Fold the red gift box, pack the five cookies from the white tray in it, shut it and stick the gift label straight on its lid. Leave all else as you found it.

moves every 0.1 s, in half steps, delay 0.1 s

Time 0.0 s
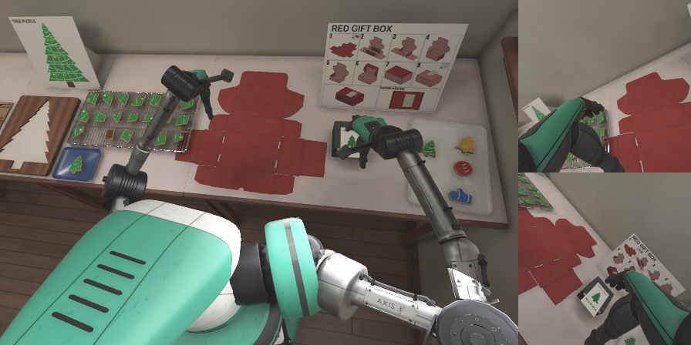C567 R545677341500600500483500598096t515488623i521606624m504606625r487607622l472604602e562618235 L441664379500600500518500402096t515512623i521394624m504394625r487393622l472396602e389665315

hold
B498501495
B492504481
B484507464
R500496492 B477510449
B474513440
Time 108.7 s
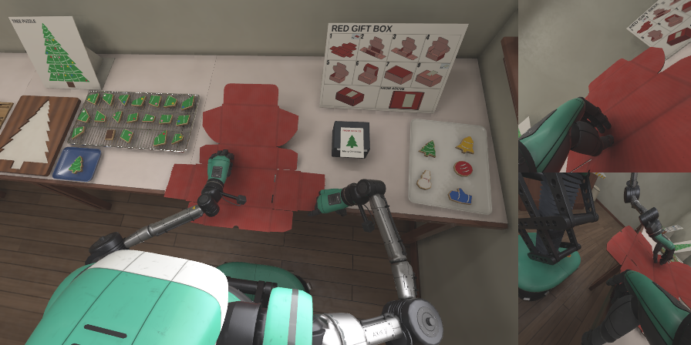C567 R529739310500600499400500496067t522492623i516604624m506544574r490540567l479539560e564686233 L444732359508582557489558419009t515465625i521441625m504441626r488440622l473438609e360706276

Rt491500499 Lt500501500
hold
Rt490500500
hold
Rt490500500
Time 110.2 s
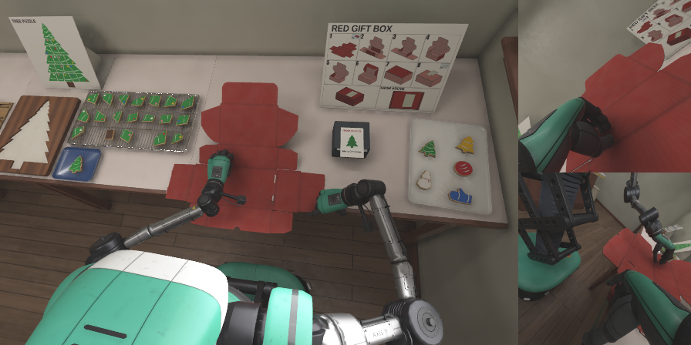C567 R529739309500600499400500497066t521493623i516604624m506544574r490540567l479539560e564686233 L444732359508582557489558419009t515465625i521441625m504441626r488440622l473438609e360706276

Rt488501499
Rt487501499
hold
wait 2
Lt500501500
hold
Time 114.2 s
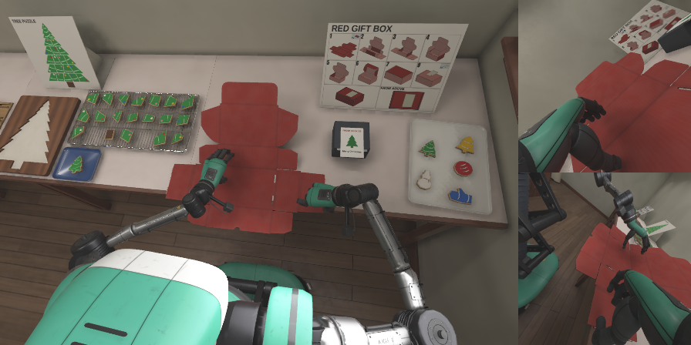C567 R518728312497600501405497530027t516518607i516577610m506544574r490540565l479539559e567681228 L443728351513587547467549419079t515500624i521406626m504406626r488405622l472405607e349699276

R458498513502532502500t500496500i500504499m500500502r500500501l501500501 L496500487491522506500
R460498513505532503500 L496498487491522506500
R458498513505534503500 L496498489491520506500
R455498512505534503500r500500501l500500501 L496498489489520506500e480464514
R455500512503532504500 L496498490489522506500
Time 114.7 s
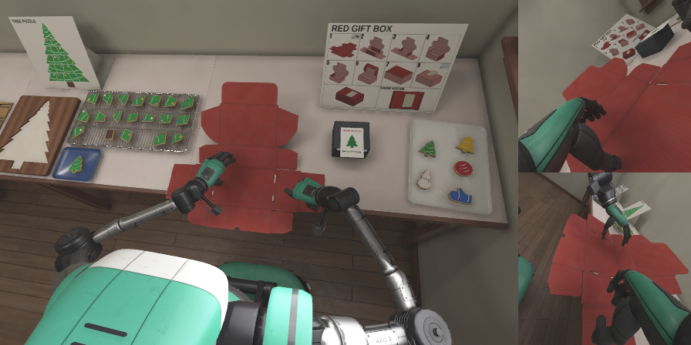C567 R505727317496600505420494560029t516517607i516577607m506544574r490540566l479539559e565684228 L442728347516592536448539424079t515501624i521406626m504406626r488405622l473406607e342690278

R457500510503532504500 L499498492491522506500
R457500508504534501500 L499500492491522506500
R454498506504534501500 L497498492491522506500
R452500504503532504500 L497498492491520506500
R454500502503532504500 L499498492489520506500
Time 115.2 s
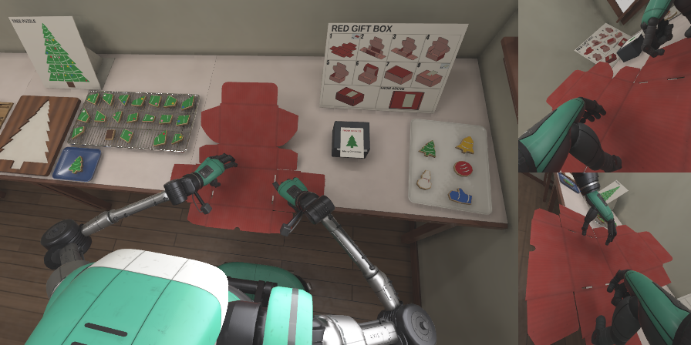C567 R495727320496600508439491579029t516517607i516578607m506544575r490540566l479539560e561691229 L442728345517595525433530433079t515501624i521406626m504406626r488405622l473406607e339683281

R458500501504534501500 L499498494489522506500
R459498499504534501500 L499498496491522508500
R459498495504532501500 L501498496491522508500
R460498491508532501500 L501498496489520506500
R461500488512530500500 L502498498491520506500
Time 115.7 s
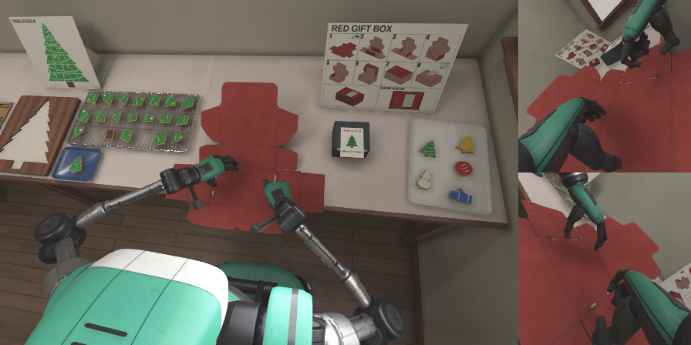C567 R482727320496599513469486594029t516517607i516578607m506544575r490540566l479539560e547707231 L441728342514598513418519446079t515501624i521406626m504406626r488405622l473406607e340676286

R460500483514530500500 L502500498493522505500
R458500479514530500500 L500500498495522505500
R459500477516530499500 L502502498497522507500
R463502476516530499500e448528479 L502502498497524507500
R467504471514530500500 L502504498497524507500
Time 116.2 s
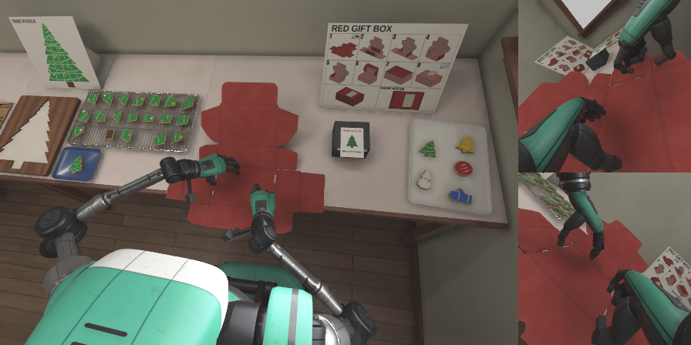C567 R471727315501596526496474596029t516517607i516578607m506544575r490540566l479539560e532716225 L442728342510599505408511463079t515501624i521406626m504406626r488405622l473406607e342674290

R469504471514530500500 L502504498499524506500
R474506466516528499500 L504506497499524506500
R479510461520524499500 L502506500499522506500
R487524449526516496500 L504508499499522506500
R492538444527510493500 L506508499499522506500
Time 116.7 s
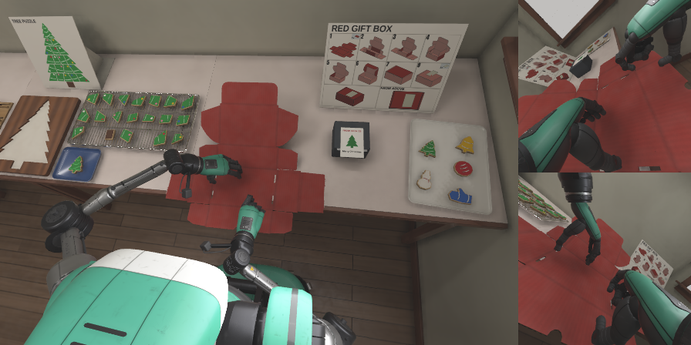C567 R465729306510591540519459589029t516517607i516578607m506544575r490540566l479539560e523719215 L442730341505600502401506484079t515501624i521406626m504406626r488405622l473406607e346675293

R495550460519502495500e527486471 L506508499497522507500e521498517
R497554482510494496500 L504508499497522507500
R500548498504492499500 L502508502499518504500
R502536500 L503504504500510502500
R502518500500498500500 L500500502500504500500
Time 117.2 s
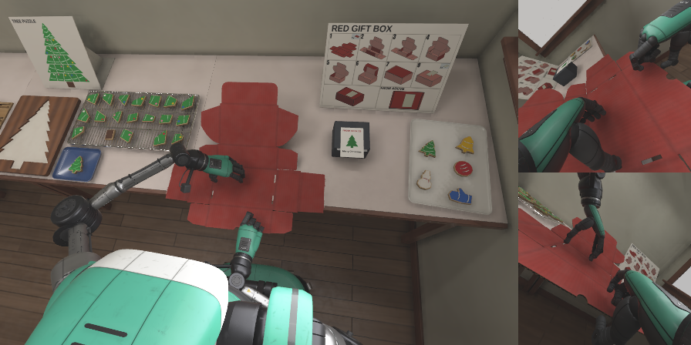C567 R464740300512585551517447583029t516517607i516578607m506544575r490540566l479539560e528716211 L443732341501600500400501502079t515501624i521406626m504406626r488405622l473406607e351675296

L500498500500502500500
R500500500
hold
L500502500
L500510500
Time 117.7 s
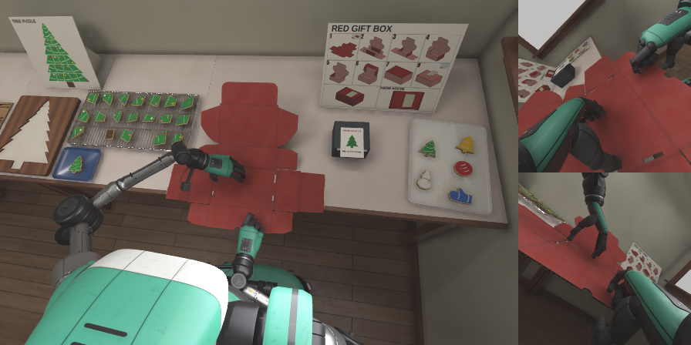C567 R464742300512585551516447583029t516517607i516578607m506544575r490540566l479539560e529716211 L443732341500600500400500504079t515501624i521406626m504406626r488405622l473406607e351675297

L500518500
L500522500
L500522500
L498526498m500499500
L498528498
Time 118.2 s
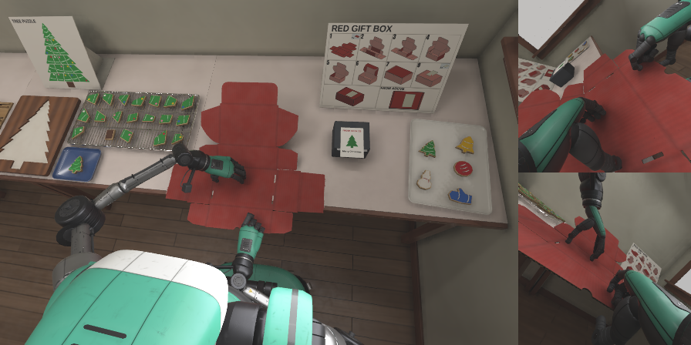C567 R464742299512585552516447583029t516517607i516578607m506544575r490540566l479539560e529716211 L443735341501600501400501504080t514502624i521406626m504407625r488405622l473406607e352677296

L496530499t501499500
hold
Lm499497501
L496532499t501498501m499496501
L496530499t501497501
hold
L494528499m499495502
Lt501496501
Lm499494502
hold
Lm499494501
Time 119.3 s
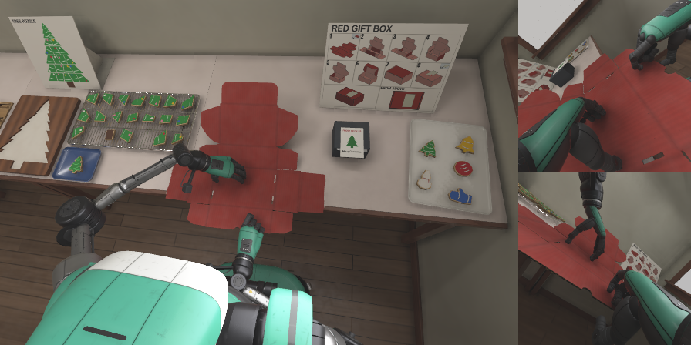C567 R464742299512585552516447583029t516517607i516578607m506544575r490540566l479539560e529716211 L443735341501600501400501504079t515501625i521406626m504407625r488405622l473406607e352677296

hold
Lm499494501
Lt501496500m498493501
hold
R500500512
R502498522 L498528498
R503496530
R505494532498502502500 Lt502496501m498493501
R504490524
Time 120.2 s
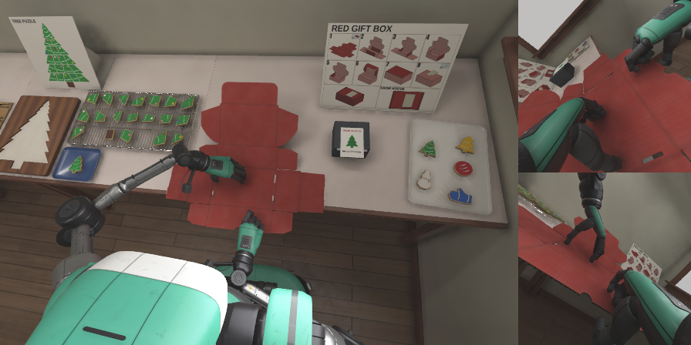C567 R464742304512585551516447583029t516517607i516578607m506544575r490540566l479539560e528717214 L443735341501600501400501504079t515501624i521406626m504406625r488405622l473406607e352677296

R500482514
R499470508498500500500
R501464508494500501500e498502511 Lm498492501
R502464510490500502500
R502466512489500504500
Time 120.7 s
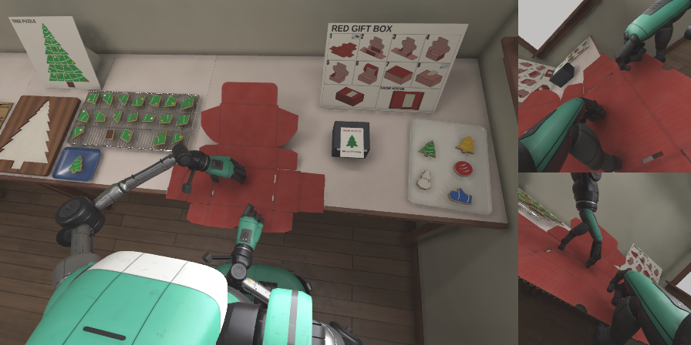C567 R464735306511587549518450585030t516516607i516578607m506544575r490540566l479539560e527718216 L443735341501600501400501504079t515501624i521406626m504406625r488405622l473406607e352677296

R501466516487500504500
R501470518486500502500t499501499
R501476516488500502500
R500482514492500501500 Lm498491501
Rt500502498 Lt502497501
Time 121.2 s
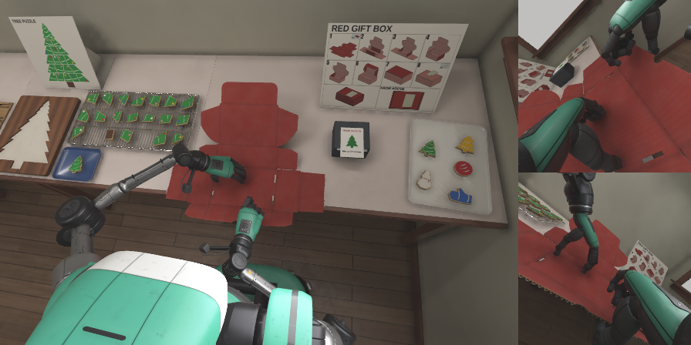C567 R465728309509591540519459589030t516515608i516578607m506544575r490540566l479539560e522720220 L443735341501600501400501504079t515501624i521406626m504406625r488405622l473406607e352677296

hold
hold
hold
hold
R503496508496500501500
R504490513492500503500 Lt501497500i500501500m500499500
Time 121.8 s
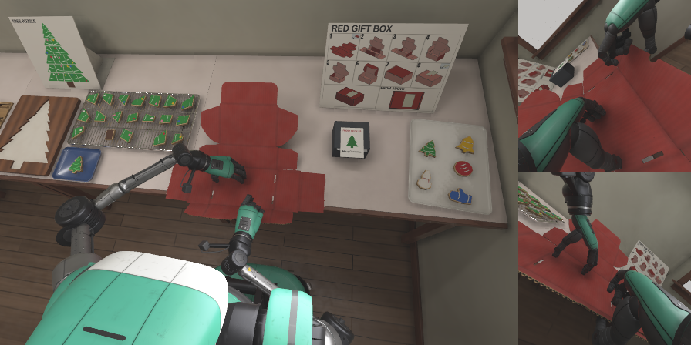C567 R465728309509592539519460590029t516516607i516578607m506544575r490540566l479539560e522720220 L443735341501600502400501504079t515501625i521406626m504405625r488405622l473406607e352677296

R504484522490500504500 Lt501492500i500504500m501502500
R505480528488500502500t500501498 Lt501487501i500506501m501504500
R506480533486500502500 Lt500488501
R504482534486500502500 Lt500490501i500504501m500502501
R504486536488500502500 Lt500493501i500503500
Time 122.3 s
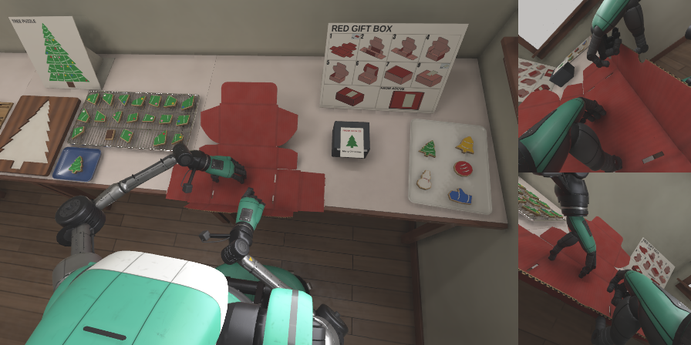C567 R466724314506595532519468593029t516517607i516578607m506544575r490540566l479539560e518721226 L443735342501600501400501504079t515501624i521407626m504406625r488405622l473406607e352677296

R504490536488500502500e483502542 Lt500494501i500502500m500501501
R503494530490500502500 Lt500495501i500501500
R502498522494500501500 Lt500496500
hold
R501500506t499500499 Lt500497500
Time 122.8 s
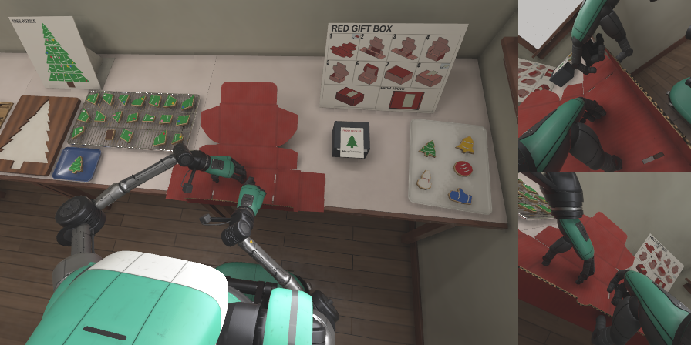C567 R466722321505597523520476595029t516517606i516578607m506544575r490540566l479539560e514722234 L444735342501600501400501504079t515502624i521407626m504406625r488405622l473406607e352677296

Li500499500
hold
L495530497t500497501m500500501
Rt500499499
hold
R501502504498500500500
Lt500498500
hold
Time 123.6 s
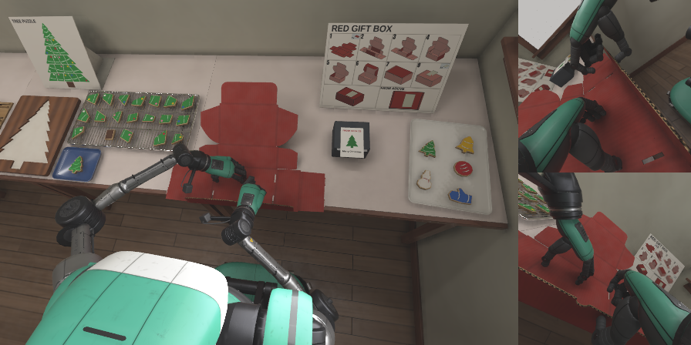C567 R467722321505597523520476595029t516517607i516578607m506544575r490540566l479539560e514722235 L444735341501600502400501504079t515502624i521407626m504407625r488405622l473406607e352677296

R501504506
R502506510498500500500
R503506518496500501500t499500499
R503510528494502501500
R506514535492502501500
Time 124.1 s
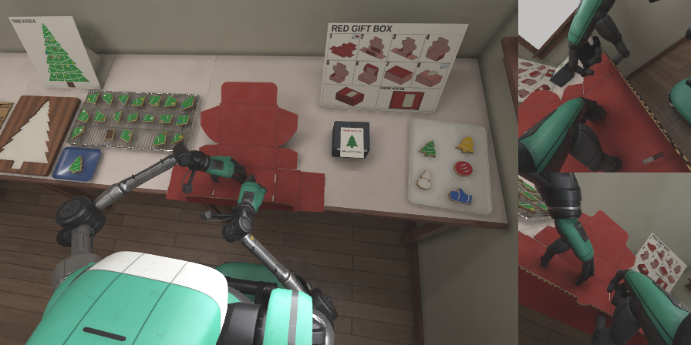C567 R467722324504598521520479596029t516516607i516578607m506544575r490540566l479539560e512722237 L444735341501600502400501504080t514502624i521407626m503407625r488405622l473406607e352677296

R505516538490500502500e504494536
R505516538490500502500e516488544
R507518537490500502500
R506518533490500502500
R502518526492500501500t500500499e502494522
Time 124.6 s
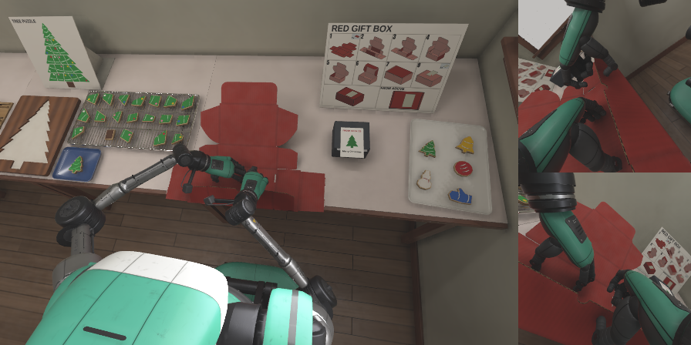C567 R468726332502599513521487597029t515516607i516578607m506544575r490540566l479539560e513720245 L444735341501600502400501504080t514502624i521407626m503407625r488405622l473406607e352677296

R501514520494500501500
R502510512t501500499e510496510
hold
R501506504
hold
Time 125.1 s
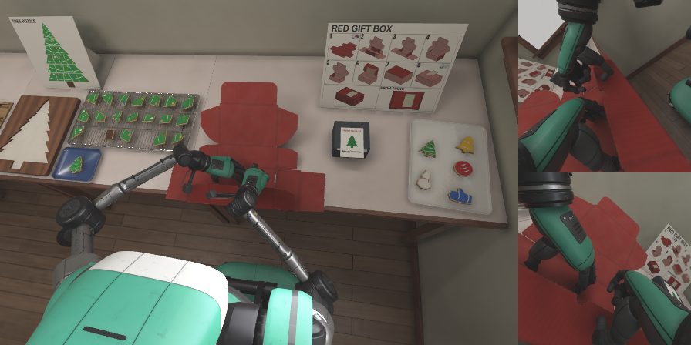C567 R468727334502599510521490597029t516517607i516578607m506544575r490540566l479539560e514719248 L444735341501600502400501504080t514502624i521407626m503407625r488405622l473406607e352677296

hold
R500502500
R499498496502500500500
R498494488506500497500t501499500
R499490480508500497500
R498490474508500499500
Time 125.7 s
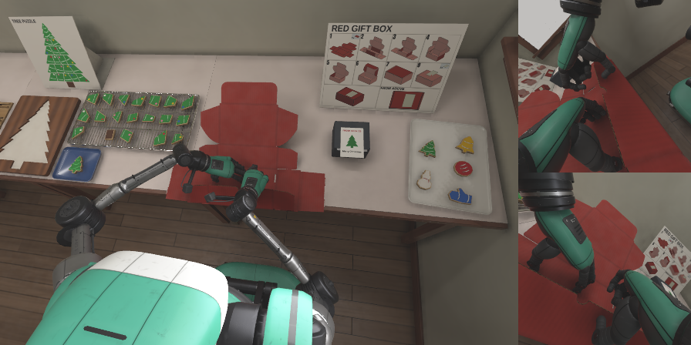C567 R468725331503599514520486597029t516516607i516578607m506544575r490540566l479539560e515719246 L444735341501600501400501504080t515502624i521407626m503407625r488405622l473406607e352677296

R496492474508500499500
R497496480
R498500488502500500500
R499502496502500500500
hold
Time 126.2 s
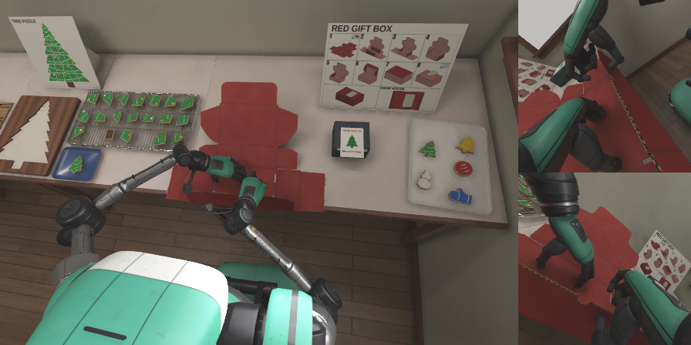C567 R467723326504598519520481596030t517516607i516578607m506544575r490540566l479539560e516720242 L444735341501600501400501504080t515502624i521407626m503407625r488405622l473406607e352677296

hold
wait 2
R500500500t499500499
R499498494502500498500
R498498486504500497500
R499498482506500499500
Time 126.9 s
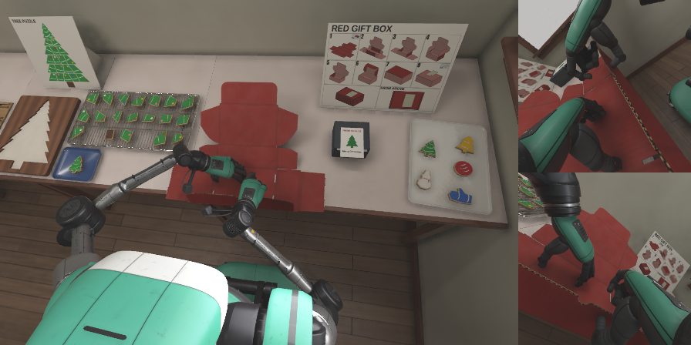C567 R467723324505598520520479596029t516516607i516578607m506544575r490540566l479539560e517720241 L444735341501600501400501504080t515502624i521407626m503407625r488405622l473406607e352677296

R498500478508500499500
R498502478508500499500
R499504484506500499500
R500504490
hold
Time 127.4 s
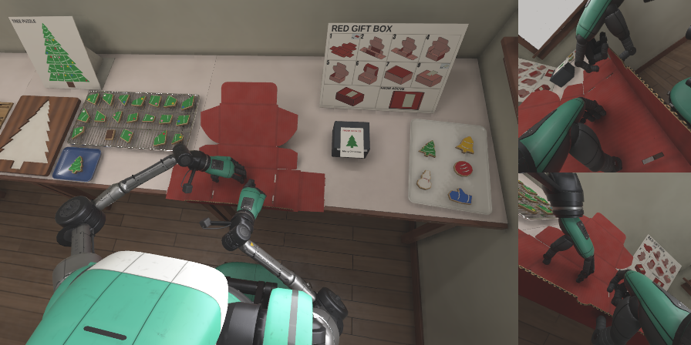C567 R466723318505596526520473594029t516517607i516578607m506544575r490540566l479539560e520720235 L444735341501600501400501504080t515502624i521407626m503407625r488405622l473406607e352677296

hold
hold
hold
Rt500499500
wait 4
R501504506
hold
hold
